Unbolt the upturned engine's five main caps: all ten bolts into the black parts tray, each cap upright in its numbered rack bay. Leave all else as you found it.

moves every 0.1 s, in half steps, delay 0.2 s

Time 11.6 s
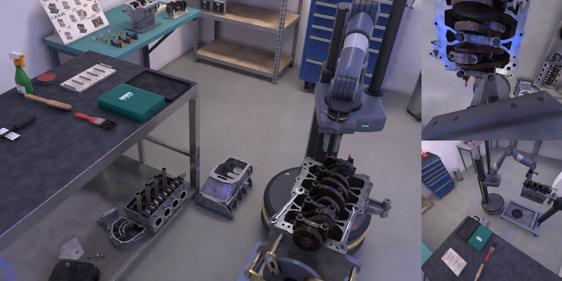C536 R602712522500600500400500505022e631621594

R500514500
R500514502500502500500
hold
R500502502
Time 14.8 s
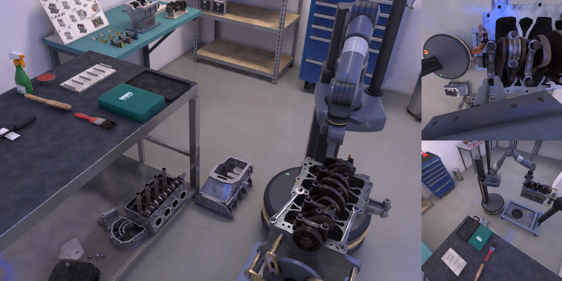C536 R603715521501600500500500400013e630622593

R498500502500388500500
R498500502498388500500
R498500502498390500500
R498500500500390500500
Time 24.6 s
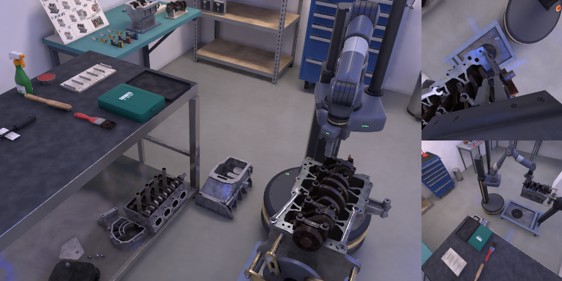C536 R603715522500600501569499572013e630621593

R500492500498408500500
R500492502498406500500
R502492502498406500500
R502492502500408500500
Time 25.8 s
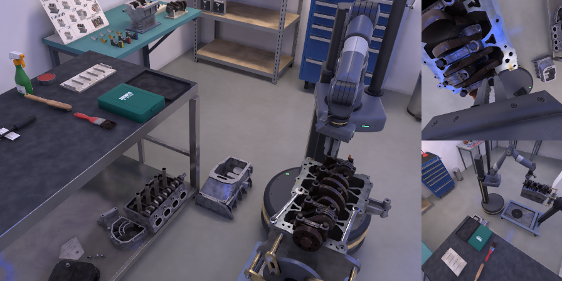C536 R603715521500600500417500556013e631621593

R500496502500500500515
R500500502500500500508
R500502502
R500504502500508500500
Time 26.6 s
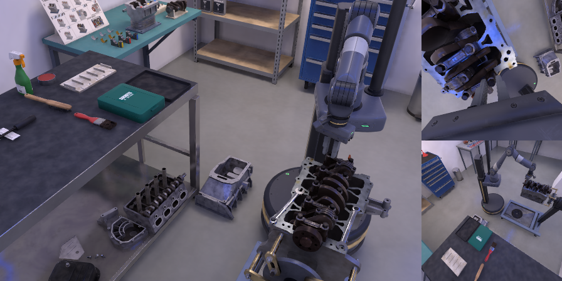C536 R602715521500600500439500579021e630621593

R500498502500608500500
R500498502500608500500
R500498502500610500500
R500500502500606500500
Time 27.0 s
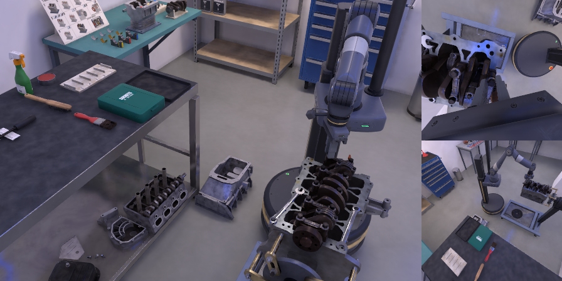C536 R602715521500600500515500599021e630621593

R500500502500608500500
R502498500500608500500
R500498500500606500500
R500498502500608500500
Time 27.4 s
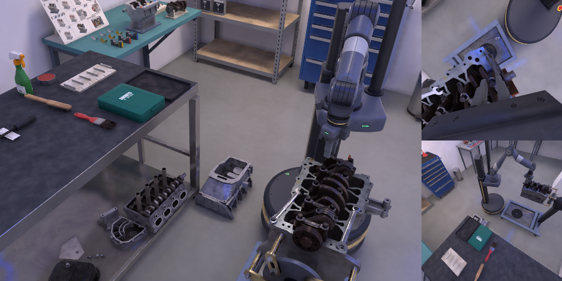C536 R603715521500600500582500558021e631621593

R500498502500608498500
R500498502500606498500
R500500502500606500500
R499500504500608500500
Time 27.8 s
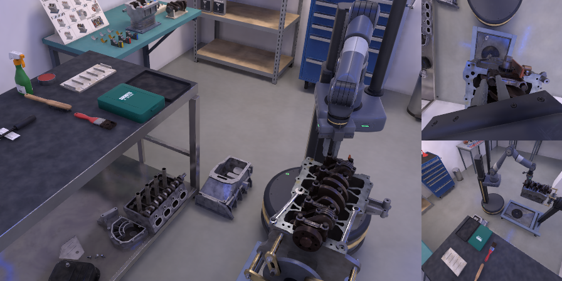C536 R602715521501600500596499472021e630622593

R500498502500608500500
R500498502500608500500
R500498502500606500500
R500498502500608500500
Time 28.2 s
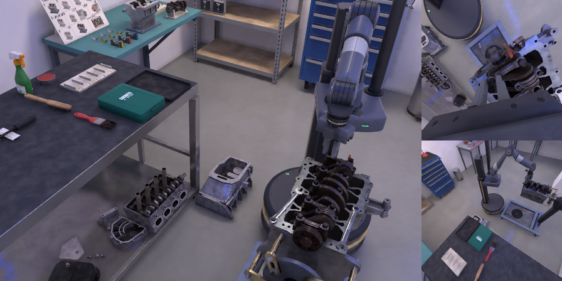C536 R602715521500600500554500416021e630621593

R500498502500608500500
R502498502500606500500
R502498502500608500500
R500498502500606500500
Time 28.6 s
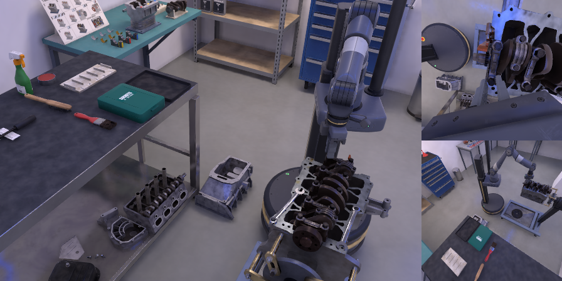C536 R603715521500600500468500405021e630621593

R500498502500608500500
R500498502500602500500
R500498502500564500500
R500500502500522500500
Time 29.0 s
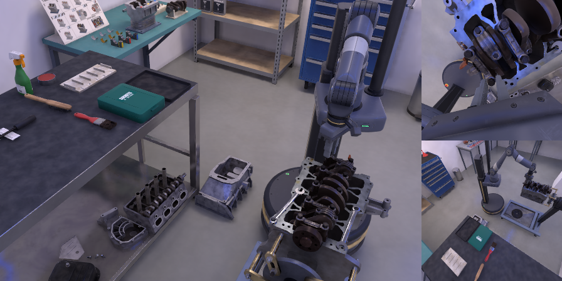C536 R602715521500600500412500453021e630621593

hold
R500498502500500500479
hold
R500498500
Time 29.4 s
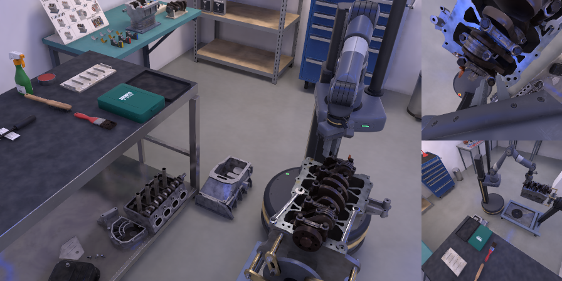C536 R603715521501600500410501456017e630621593

hold
hold
hold
R500500502500456500500
R500500502500410500500
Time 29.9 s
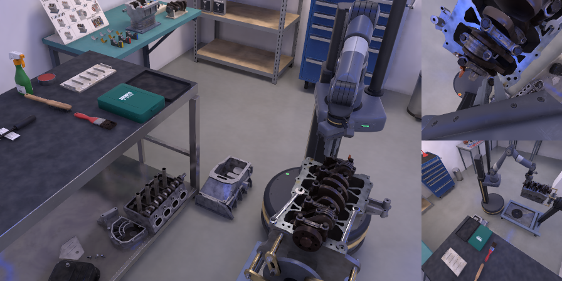C536 R603715521500600500410501456013e630621593

R500498502498392500500
R500498502498394500500
R500498502500392500500
R500498502500392500500
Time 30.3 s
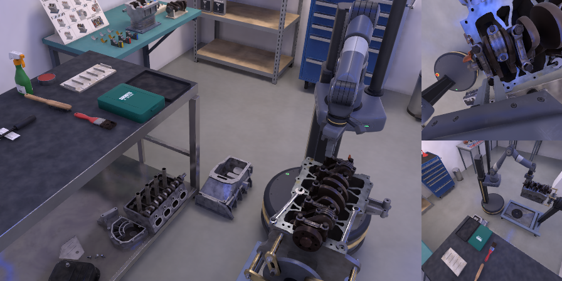C536 R603714521500600500462500408013e631621594

R500498502500392500500
R500498502500392500500
R500496502500392500500
R500496502500392500500
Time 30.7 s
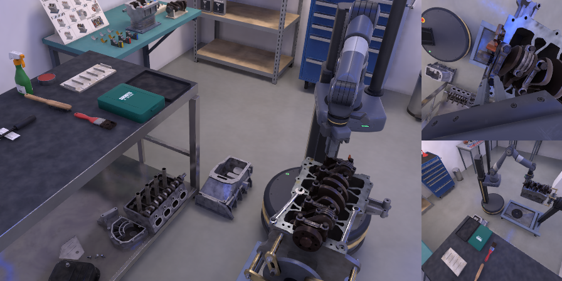C536 R603714521500600500540500409013e630621593

R502496502500394500500
R502496502498392500500
R500496502500394500500
R500496502500392500500
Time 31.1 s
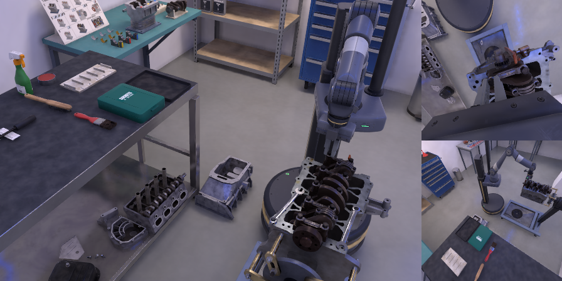C536 R603714521500600500594500466013e631621594

R500496502500392500500
R500496502500392500500
R500496502500392500500
R500494502500392500500
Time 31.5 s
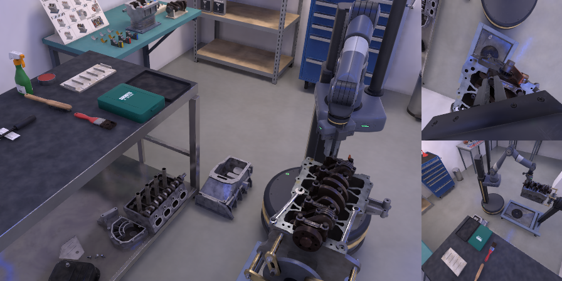C536 R603714521500600500590500544013e631621593

R500494502500394500500
R500494502500394500500
R500494502500394500500
R500494500500392500500
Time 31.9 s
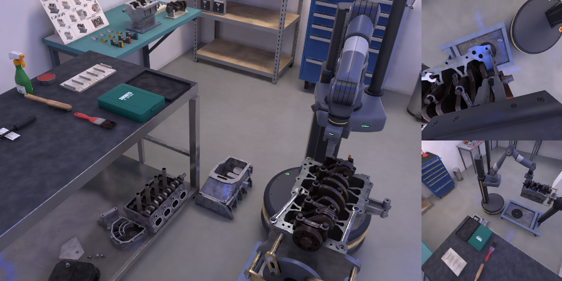C536 R603714521500600500531500595013e631621593

R500494500500392500500
R500492502500392498500
R500492502498392498500
R500492500498400500500
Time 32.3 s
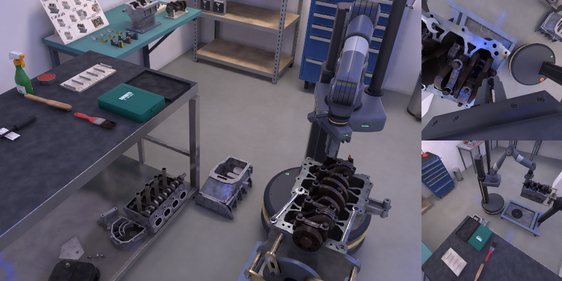C536 R603714521500600501453500588013e631621593

R500492500498436500500
R500492500500476500500
hold
hold
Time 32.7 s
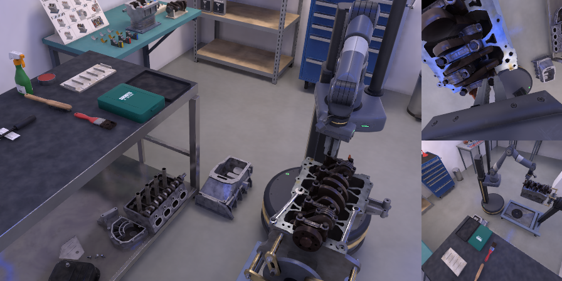C536 R603714521500600501417500556013e631621593

R500496500498502500514
R500500502498502500508
hold
R500504502500508500500
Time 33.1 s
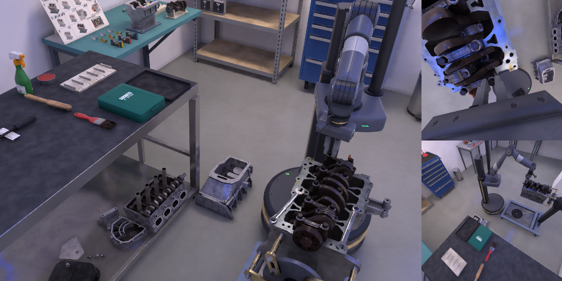C536 R603714521500600500417500556022e631621594

R500502502500546500500
R500500502500586500500
R500498502500604500500
R500498502500606500500
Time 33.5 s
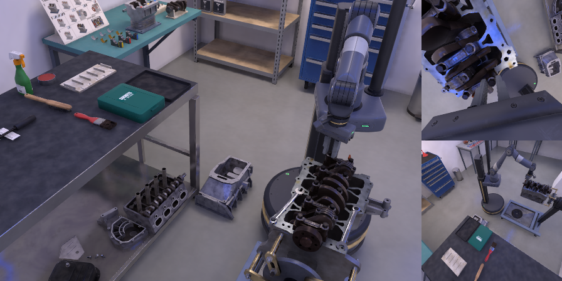C536 R603715521500600500447500585021e630621593

R500498502502608500500
R502498502502608500500
R502500502500608500500
R499500504500608500500
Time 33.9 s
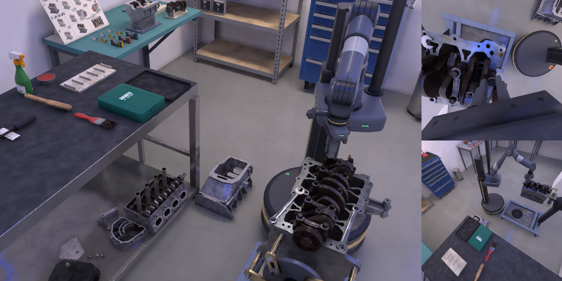C536 R603714521500600500515500599021e631621593

R499498504500608500500
R500498502500608500500
R500498502500608500500
R500498500500608500500
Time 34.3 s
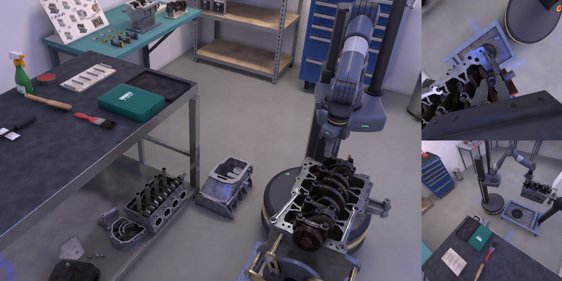C536 R603714522500600500587500549021e631621594

R500498500500608500500
R500498502500606500500
R500500502500608500500
R500500502500606500500
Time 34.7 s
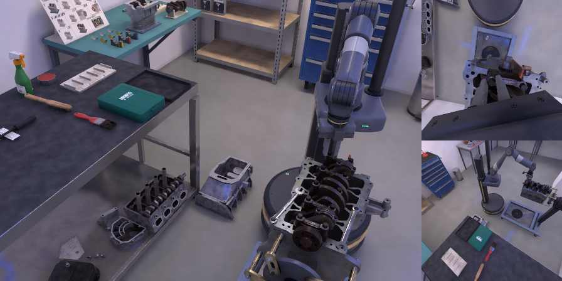C536 R603714521500600500598500481021e631621593

R500498502500610500500
R500498502500610500500
R500498502500608500500
R500500502500606500500
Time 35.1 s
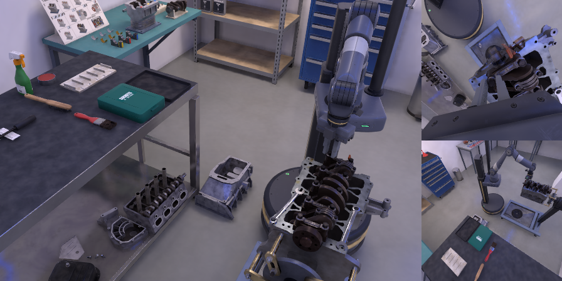C536 R603714521500600500554500416021e631621593

R500498502500608500500
R500498502500608500500
R500498502500606500500
R500498502500608500500
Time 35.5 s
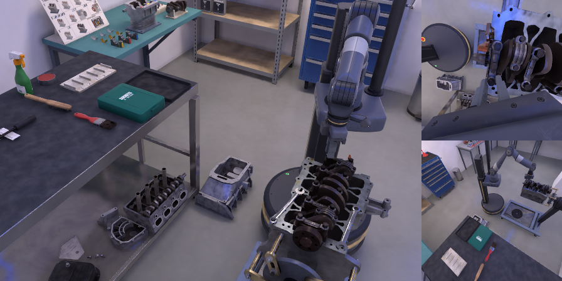C536 R602714521500600500477500403021e630621593

R500500502500608500500
R500500502500598500500
R500500502500564500500
R500498502500524500500
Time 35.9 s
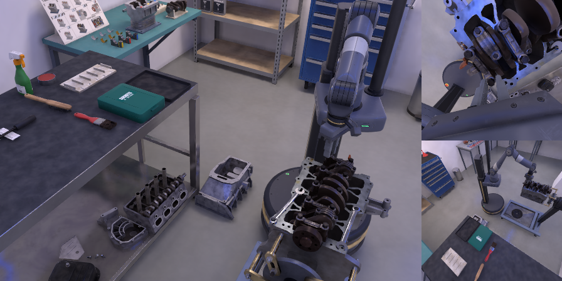C536 R602715521501600500415501447021e630622593

hold
R500498502500500500479
hold
hold
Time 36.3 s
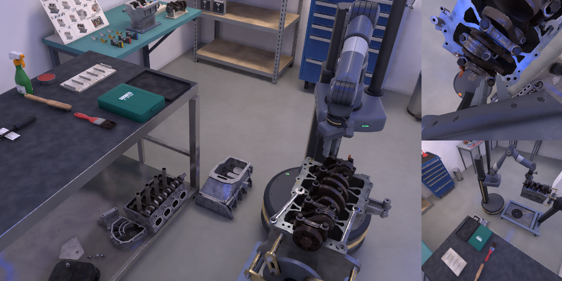C536 R603714521501600501410501456017e630622593

hold
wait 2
R498500500498454502500
R498500500498410502500
R498500500500392500500
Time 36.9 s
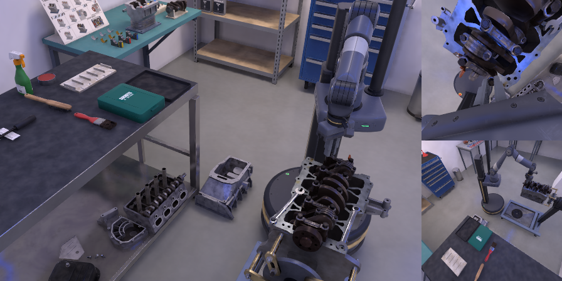C536 R603714521501600500412501453013e630621593

R498500502500392500500
R498498502498390500500
R498498502498392500500
R498498502500392500500
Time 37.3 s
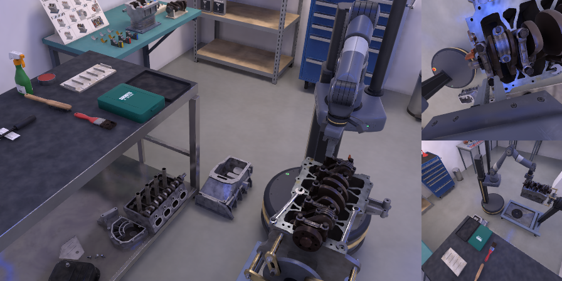C536 R603714521500600500471500404013e630621593

R498498502500390500500
R500496502498392500500
R500496502498390500500
R500496502500390500500
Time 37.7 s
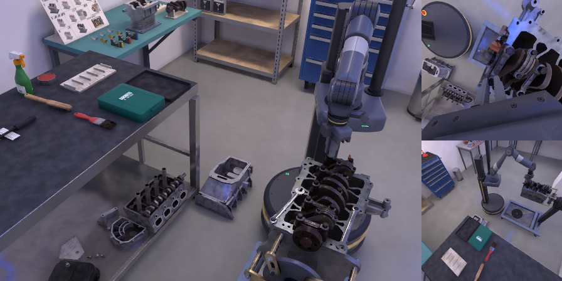C536 R603714521501600500548500412013e630621594

R498496502500392500500
R498496502498394500500
R498496502498392500500
R500496502498392500500
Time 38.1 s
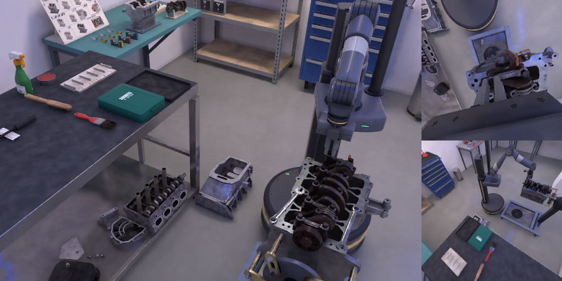C536 R603714521501600500597500475013e630621593

R500496502500394500500
R500496502500392500500
R498494502498392500500
R498494502498394500500
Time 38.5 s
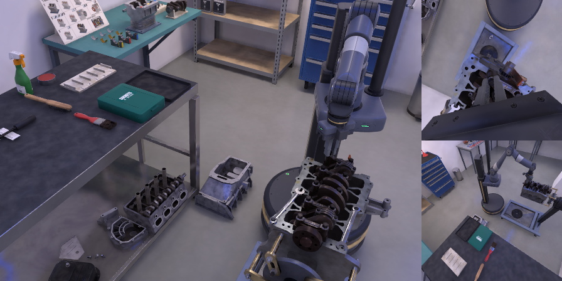C536 R603714521500600501579499561013e631621593

R498494502498392500500
R500494502500392500500
R500494502500392500500
R500494502498392500500
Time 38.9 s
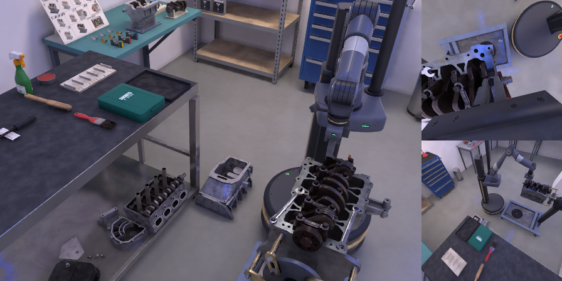C536 R603714521501600500521500598013e631621593

R500492502498394500500
R500492502498392500500
R500492502500398500500
R500492502500436500500
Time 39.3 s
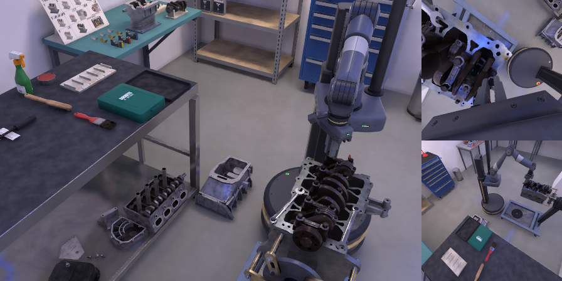C536 R603714521500600500444500583013e631621594

R500492502498478500500
hold
R500492502500500500500
hold
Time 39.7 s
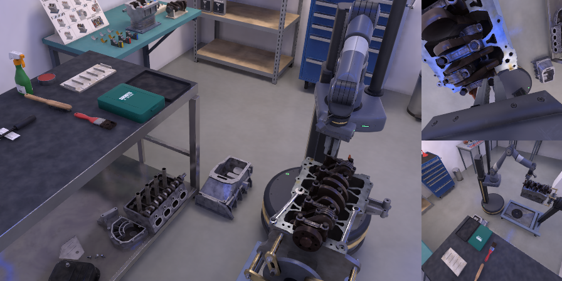C536 R603714521500600500417500556013e631621594

hold
R500496502500500500514
R498500502500500500508
hold
R500504502500506500500
R502502502500544500500
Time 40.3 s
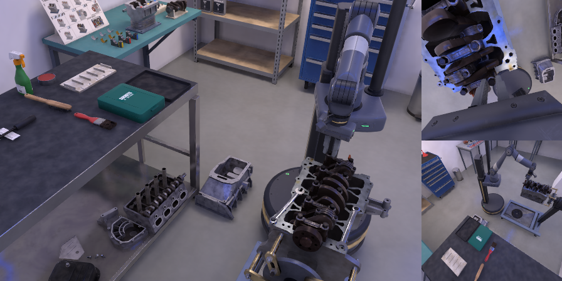C536 R602714521500600500417500556021e630621593

R502500502500586500500
R502500502500604500500
R500500502500606500500
R500498502500608500500
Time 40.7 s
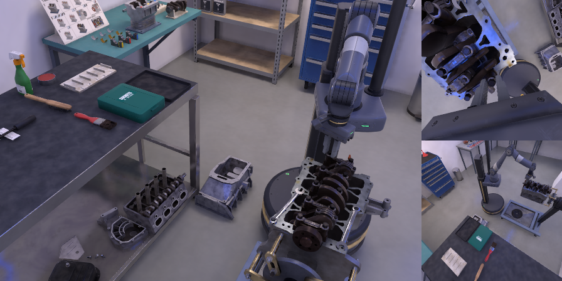C536 R602714521500600500448500585021e631621593

R500498502500610500500
R500498502500606500500
R500498502500606500500
R500498502500608500500
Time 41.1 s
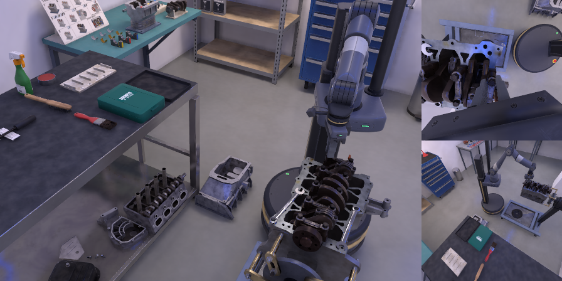C536 R602714521500600500535500594021e631621593

R500500502500608500500
R500500502500606500500
R500498502500608500500
R500498502500606500500
